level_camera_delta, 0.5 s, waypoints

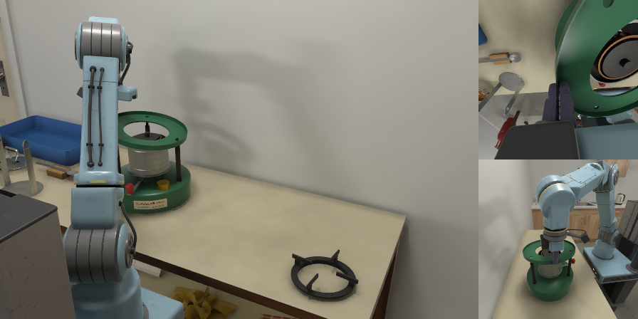R -360 429 1268, -1 100 0, 94 1 -35, 3. Camera 668, 0 41 91, 100 -1 0

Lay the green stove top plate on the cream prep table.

R527490490500499499497
